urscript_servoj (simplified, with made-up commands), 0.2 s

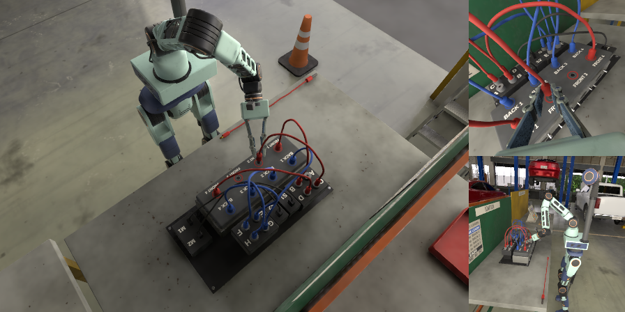R joints 11 50 47 137 64 -80 -21, 483 56 183, 67 -42 -61, -53 -85 -1, 20. Torso joints 453. Base. Camera 881 -370 1161, -39 31 -87, 63 78 -1
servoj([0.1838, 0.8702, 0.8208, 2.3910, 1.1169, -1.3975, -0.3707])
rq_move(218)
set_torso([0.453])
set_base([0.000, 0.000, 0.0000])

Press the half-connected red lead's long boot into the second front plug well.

servoj([0.1787, 0.8799, 0.8149, 2.3870, 1.1169, -1.3969, -0.3697])
rq_move(237)
